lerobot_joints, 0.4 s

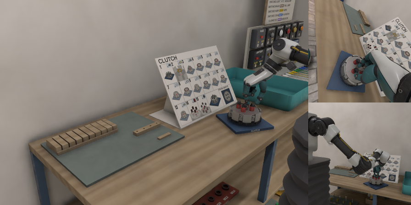R joints 16 40 88 67 -79 -49, 472 -396 101, 0 -1 -100, 67 74 -1, 10, tips 15 29 125, 15 65 125, 7 43 74, -10 41 65, -22 39 59. Torso joints 439. Base. Camera -14 593 512, 68 -63 -37, -68 -73 -1
{"j1.pos": 15.6, "j2.pos": 40.2, "j3.pos": 88.0, "j4.pos": 66.7, "j5.pos": -78.8, "j6.pos": -48.5, "grip.pos": 10, "thumb_x.pos": 14.7, "thumb_y.pos": 28.9, "thumb_z.pos": 124.5, "index_x.pos": 15.2, "index_y.pos": 64.7, "index_z.pos": 125.4, "middle_x.pos": 6.6, "middle_y.pos": 43.0, "middle_z.pos": 73.9, "ring_x.pos": -9.6, "ring_y.pos": 40.6, "ring_z.pos": 65.4, "little_x.pos": -21.6, "little_y.pos": 39.1, "little_z.pos": 58.9, "t1.pos": 438.6, "forward.pos": 0.0, "left.pos": 0.0, "turn_left.pos": 0.0}

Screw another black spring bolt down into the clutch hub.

{"j1.pos": 33.9, "j2.pos": 33.1, "j3.pos": 64.7, "j4.pos": 65.4, "j5.pos": -104.3, "j6.pos": -89.6, "grip.pos": 10, "thumb_x.pos": 14.8, "thumb_y.pos": 29.0, "thumb_z.pos": 124.5, "index_x.pos": 15.1, "index_y.pos": 64.5, "index_z.pos": 125.3, "middle_x.pos": 6.5, "middle_y.pos": 43.1, "middle_z.pos": 74.1, "ring_x.pos": -9.5, "ring_y.pos": 40.6, "ring_z.pos": 64.9, "little_x.pos": -21.4, "little_y.pos": 39.1, "little_z.pos": 59.0, "t1.pos": 438.6, "forward.pos": 0.0, "left.pos": 0.1, "turn_left.pos": 0.0}
